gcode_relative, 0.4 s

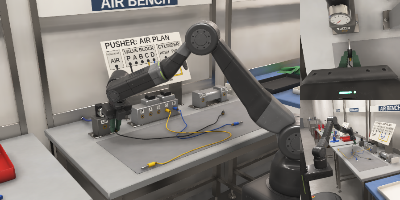R 643 352 57, 34 -1 -94, -1 -100 1, 13. Base. Camera -533 928 583, 80 -51 -30, -55 -83 -5

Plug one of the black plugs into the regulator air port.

G91 G1 X10.2 Y8.9 Z-5.3 A0.1 B-0.1 C0.2 S0.0
